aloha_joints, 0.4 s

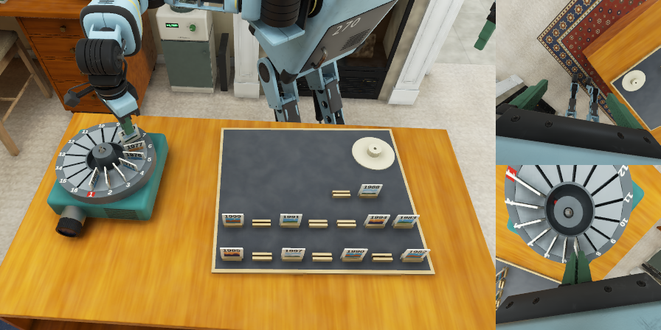R joints 108 137 -85 101 -86 92 -133, 62 -703 153, -1 1 -100, -99 -12 1, 2. L joints 125 37 -75 113 108 -106 80, 407 145 284, 0 0 -100, 0 -100 0, 110. Torso joints 438. Base. Camera 736 -804 818, -50 34 -80, 56 83 0
[2.175, 0.644, -1.302, 1.980, 1.884, -1.855, 1.405, 1.00, 1.892, 2.394, -1.484, 1.766, -1.504, 1.599, -2.320, 0.02, 0.438, 0.000, 0.000, 0.000]

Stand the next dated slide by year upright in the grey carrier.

[2.175, 0.644, -1.302, 1.980, 1.884, -1.855, 1.405, 1.00, 1.893, 2.394, -1.489, 1.766, -1.505, 1.595, -2.320, 0.00, 0.438, 0.000, 0.000, 0.000]
